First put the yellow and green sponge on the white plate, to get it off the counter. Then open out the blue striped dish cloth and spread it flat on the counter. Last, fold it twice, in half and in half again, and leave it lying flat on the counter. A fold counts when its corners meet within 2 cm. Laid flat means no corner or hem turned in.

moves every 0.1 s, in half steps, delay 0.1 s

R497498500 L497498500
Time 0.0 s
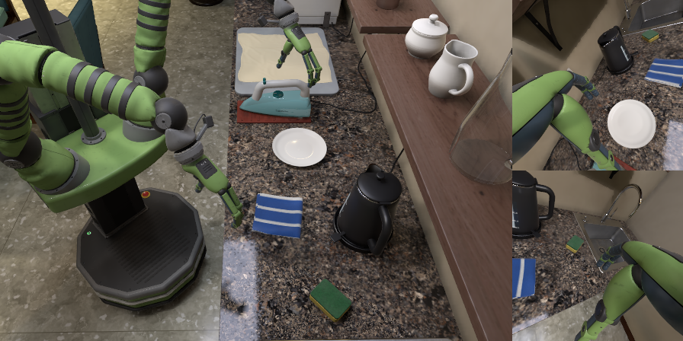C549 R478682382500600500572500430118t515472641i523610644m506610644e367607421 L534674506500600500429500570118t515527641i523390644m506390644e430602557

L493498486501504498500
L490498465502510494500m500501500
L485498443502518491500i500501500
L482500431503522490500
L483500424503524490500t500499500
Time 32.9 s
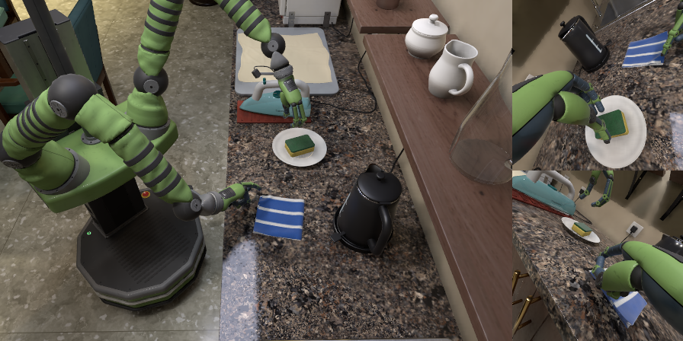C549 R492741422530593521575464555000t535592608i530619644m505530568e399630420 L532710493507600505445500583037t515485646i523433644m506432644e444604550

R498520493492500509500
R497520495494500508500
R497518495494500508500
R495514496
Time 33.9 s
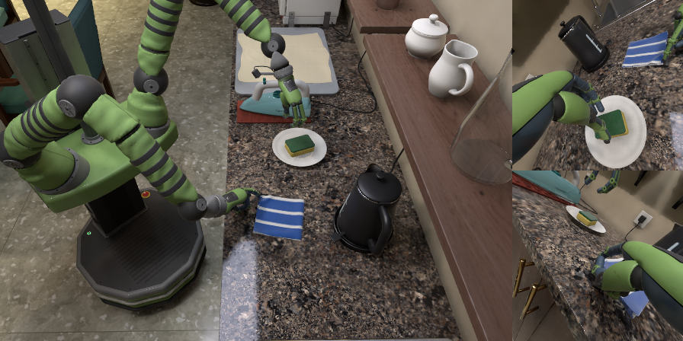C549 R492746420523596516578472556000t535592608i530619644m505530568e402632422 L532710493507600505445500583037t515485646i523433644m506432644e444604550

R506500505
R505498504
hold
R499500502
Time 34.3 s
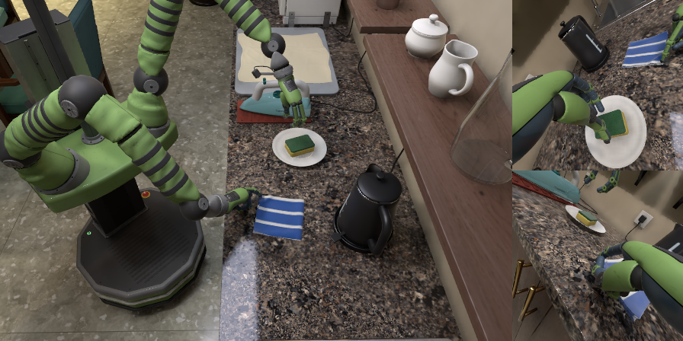C549 R493746421523596516578472556000t535592608i530619644m505530568e402633423 L532710493507600505445500583037t515485646i523433644m506432644e444604550

R499502502
R497504500
R498504499
R497504500
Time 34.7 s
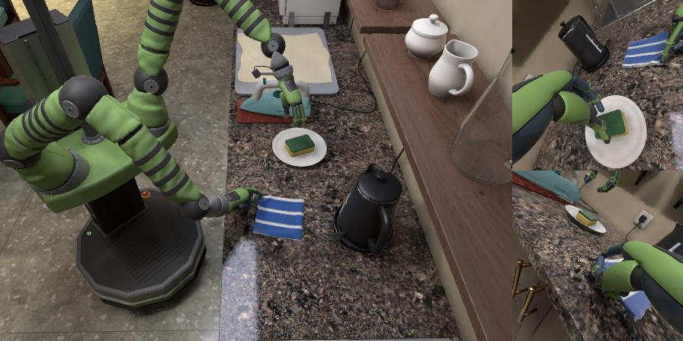C549 R493747421523596516578472556000t535592608i530619644m505530568e403633423 L532710493507600505445500583037t515485646i523433644m506432644e444604550

R497504500
hold
hold
hold
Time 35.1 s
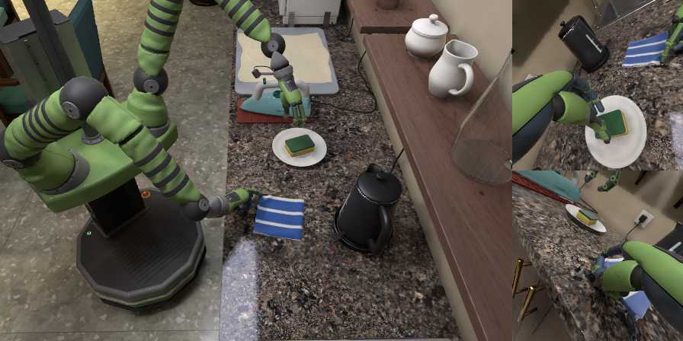C549 R493748421523596516578472556000t535592608i530620644m505530568e403634423 L532710493507600505445500583037t515485646i523433644m506432644e444604550

R497500500
Ri500499500
R497502500
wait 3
R497502500i499498501 L496498476500498500500m500501500
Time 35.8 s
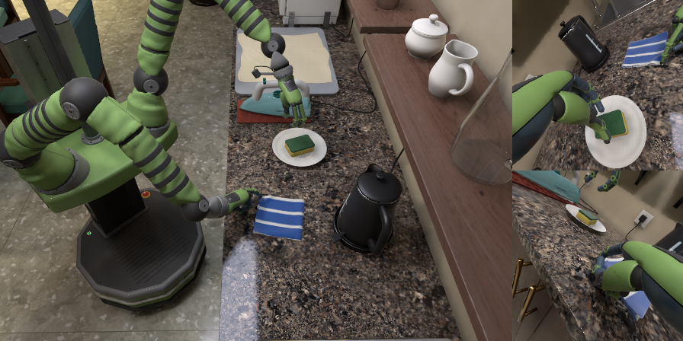C549 R493748421523596517578472556000t535592608i530620643m505530568e403634422 L532710493507600505445500583037t515485646i523433644m506432644e444604550

L497498451499496502500t500499500
R497502500 L496500424500494503500
R497502500i500497501 L496500411500494503500
L494502404499492504500i500501500
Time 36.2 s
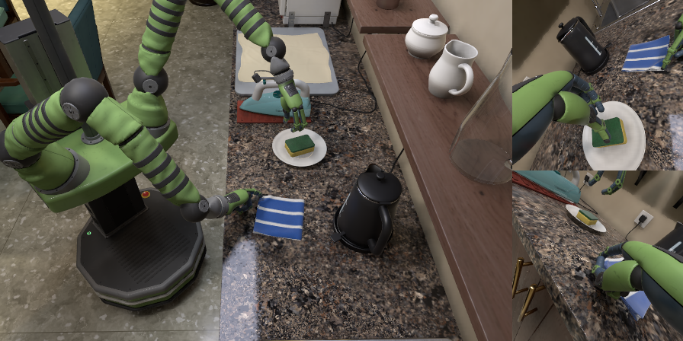C549 R493748421523596517578471556000t535592608i529620643m505530568e403634422 L532710486506600505443499582036t515484646i523433644m506433644e447605549

L493504398499492504500i500499500
L492508397499492504500i500501500m500501500
Ri500497502 L488510395499492504500t500499500i500502500m500502500e552520462
Ri500496502 L484514396499490504500t500496500m500501499
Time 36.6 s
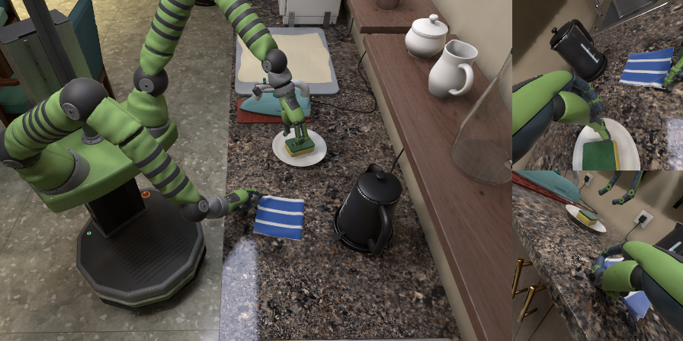C549 R493748421523596517578471556000t535592608i529620643m505530568e403634422 L531712470503600505440498580035t515484646i523433644m506434644e454608546

L482516397499490504500t500499500m500501500
L478520401499490504500
L475524404499490504500t500501500m501501500
Ri501496501 L473524410497490503500
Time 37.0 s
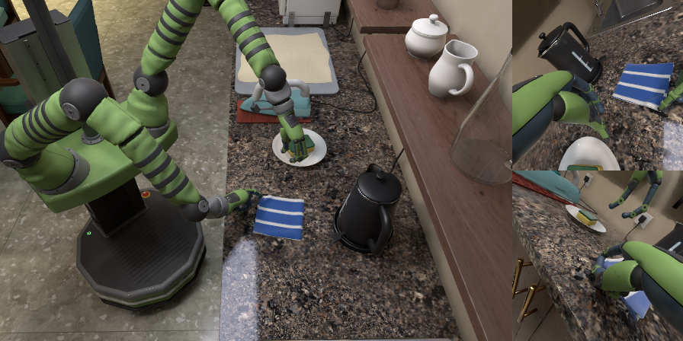C549 R493748421523596517578471556000t535592608i529620644m505530568e403634422 L529715454500600505436496577032t515482647i523435644m506435644e461610538

L469526415499490504500m500501500
L465530420499490504500
Ri500495501 L461536424499492504500
L459548430500492503500
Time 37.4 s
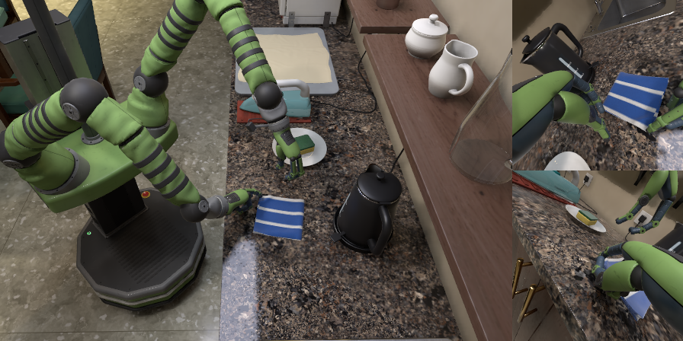C549 R493748421523596517578471556000t535592608i530620643m505530568e403634422 L524719440497600504432495573032t515482647i523435644m506436644e465612528

L458558434502494501500
L461566444502494501500
Ri500496502 L467566455502496501500
L475566474e511520442
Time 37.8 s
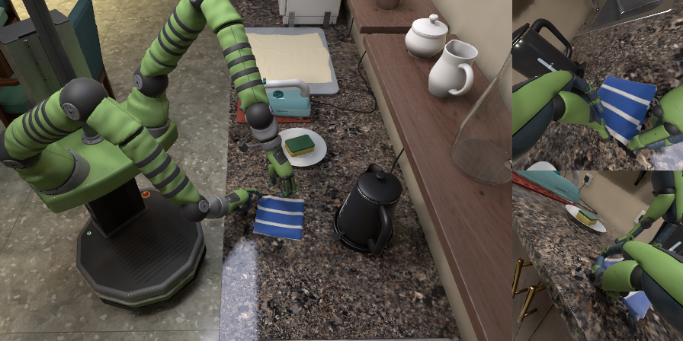C549 R493748421523596517578471556000t535592608i530619643m505530568e403634422 L518729430495600505429493570032t515482647i523435644m506436644e467614516

L482562488
L487546497
Ri500495502
hold
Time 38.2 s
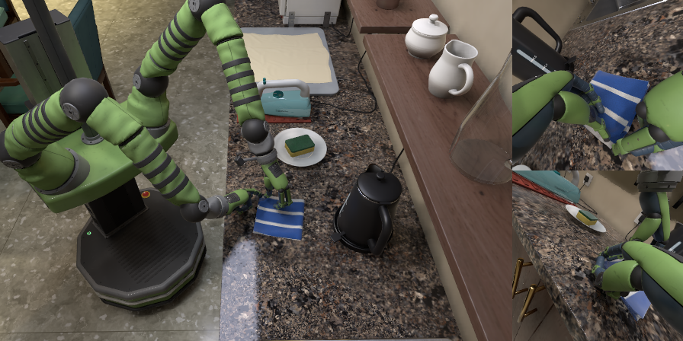C549 R493748421523596517578471556000t535592608i530619643m505530568e403634422 L515738428494600505429492570032t515482647i523435644m506436644e468617508

hold
hold
L497500500
L497502500
R497504500 L497506500
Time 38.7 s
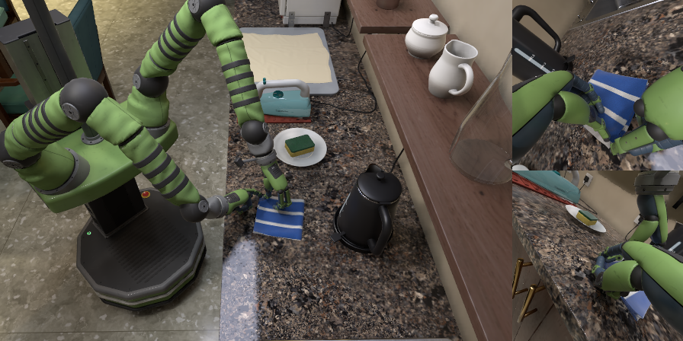C549 R493748421523596517578471556000t535592608i530619644m505530568e403634422 L515739428495600505429493570032t515482647i523435644m506436644e468617507

L497506500
L497506500
Ri499495502 L497506500
L497508500
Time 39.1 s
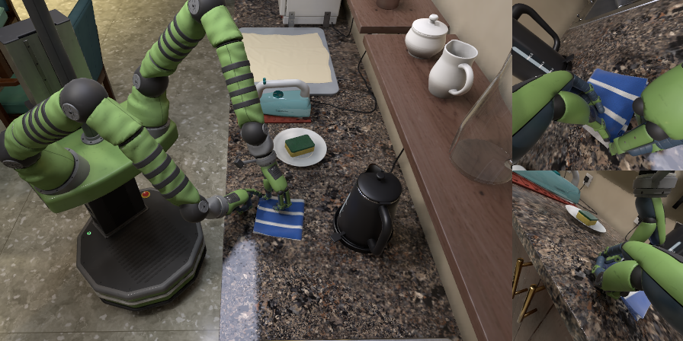C549 R493748421524596517578471556000t535592608i530619644m505530568e403634422 L515740428494600505429493570032t515482647i523435644m506436644e468617506

L499508502
Ri500495501
Lt500498500i500502500m500502500
Lt500495500
L498502499t500489501i499505499m500503499
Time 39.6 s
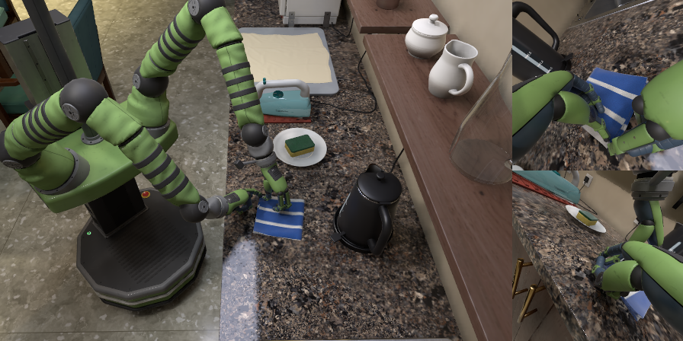C549 R493748421524596517578471556000t535592608i529619643m505530568e403634422 L515741428495600505429493570031t515482647i523436644m506436644e468618505

L500502497t501482500i499510497m500505498
Ri500495502 Lt501480500i499512497m500507498
L501500496
Lm500505499
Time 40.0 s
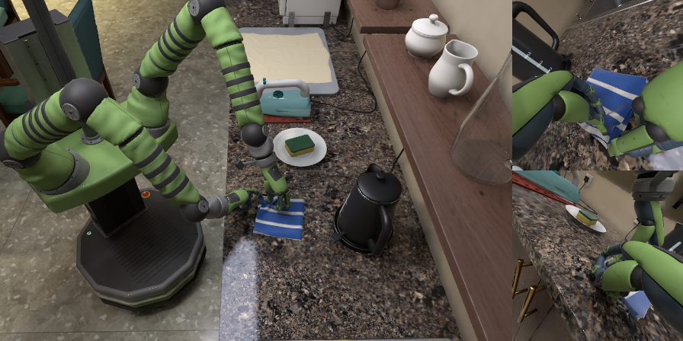C549 R493748421524596517578471556000t535592608i529619643m505530568e403634422 L515741427494600505429493570011t515469647i522446641m506442642e468618505

L503502497t500496500i500501501m500504501
L503502497t500499499i500500501
R497502500 L503502497t500502499i500499501m500500501
L503502497t500506500i501497502m500498501
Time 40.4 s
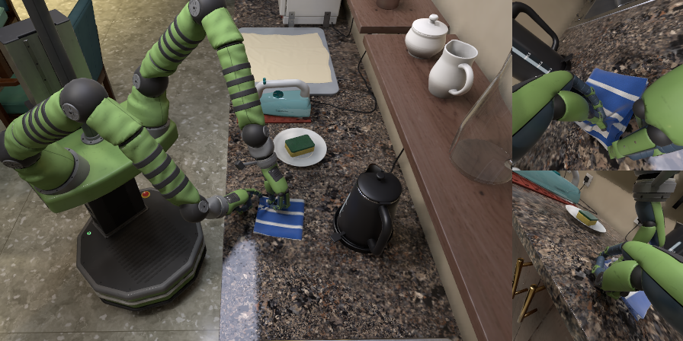C549 R493748421524596517578471556000t535592608i530619643m505530568e403634422 L516741427494600505429493570002t515465647i522449642m506447643e469618505

Lt500508500i501495502m500496501
Lt500508501
Lt500507500
Ri500495502
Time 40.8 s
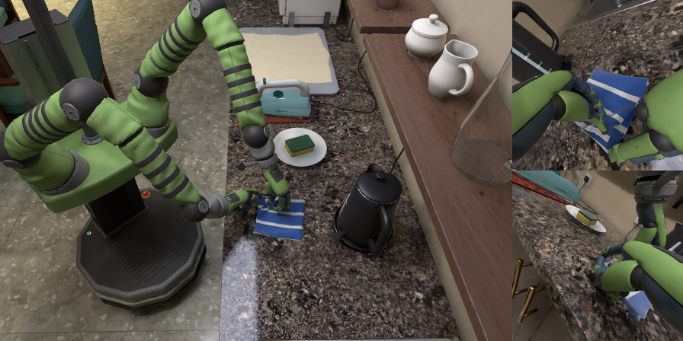C549 R493748421524596517578471556000t535592608i530619643m505530568e403634422 L516741426494600505429493570012t515471647i523445643m506444644e469619504

Lt500504499
hold
L499500502502500501500t500503500i500498501
L499500502503500503500
Lt500498500i500501500
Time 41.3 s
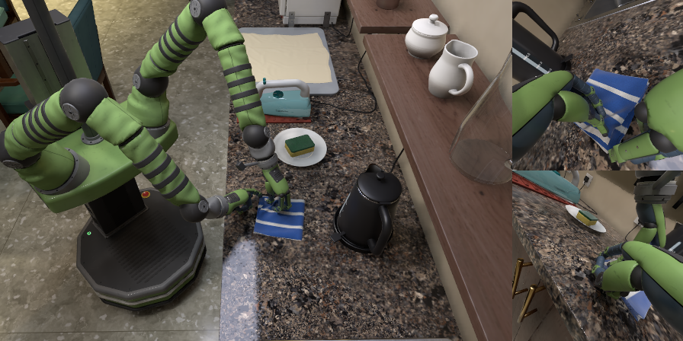C549 R493748421524596517578471556000t535592608i530619644m505530568e403634422 L516741426494600505429492570016t515475646i523444644m506444644e469619504

L500500500t500492500i500503499m500502499
L501500498t501484499i499507497m500504498
Lt501477498i498511495m500507497
L503500497t502475497i498513495m500508497
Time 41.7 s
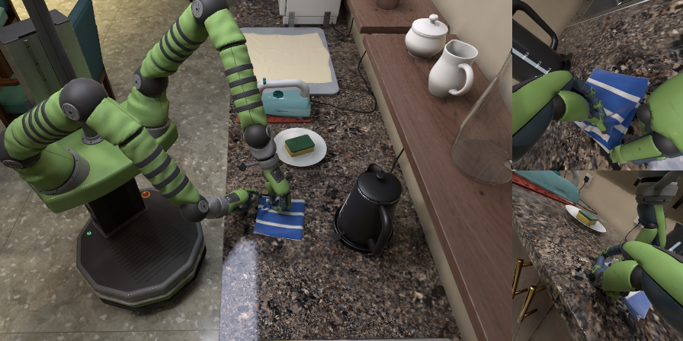C549 R493748421524596517578471556000t535592608i530619644m505530568e403634422 L517741426493600506429491570004t515467646i522449642m506447642e470620505

Lt501482498i499510497m500507499
L501500496t501485499i499509498
Lt501487499i499507498m500504500
L501502496t502478497i498511496m500506498
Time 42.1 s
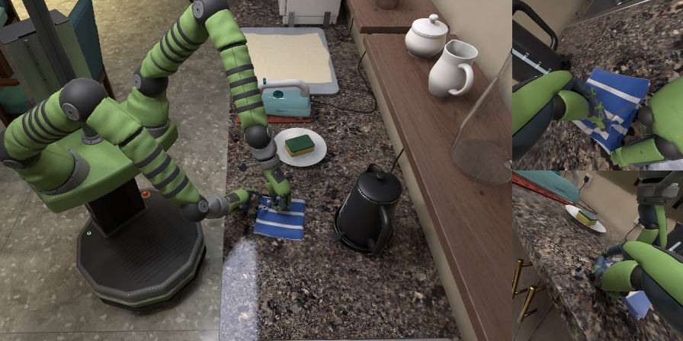C549 R493748421524596517578471556000t535592608i530619644m505530568e403634422 L517741426493600506429491570000t515465646i523452642m506451642e471620505

Lt503471495i497514494m500507497
L503502497t503470495m499507497
Li497514494m499507497
Li497514493
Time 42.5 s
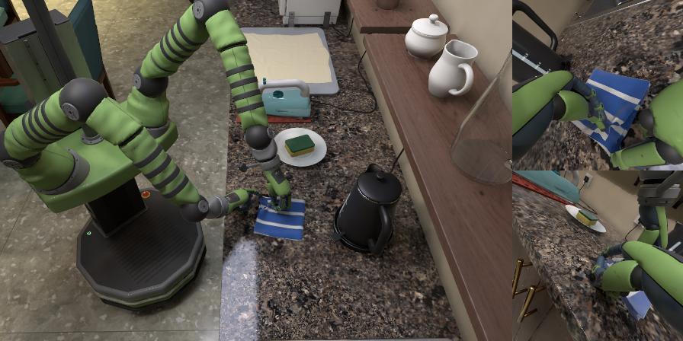C549 R493748421524596517578471556000t535592608i530619644m505530568e403634422 L517741425493600506429491570000t514465646i522454642m506452642e471620505

Lm500507497
hold
Lt504470494
L500498500
L500490500498500496500
L500482500497500495500m500508497
L498476499495500493500
